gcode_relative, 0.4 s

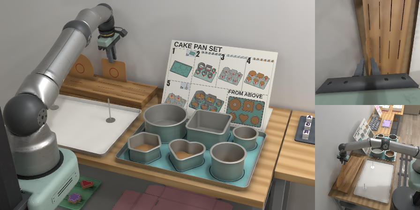R 795 124 979, 17 -1 -99, -98 7 -17, 18. Base. Camera -776 -733 1736, 81 33 -49, 36 -93 -3

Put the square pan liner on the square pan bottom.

G91 G1 X0.8 Y0.9 Z-10.5
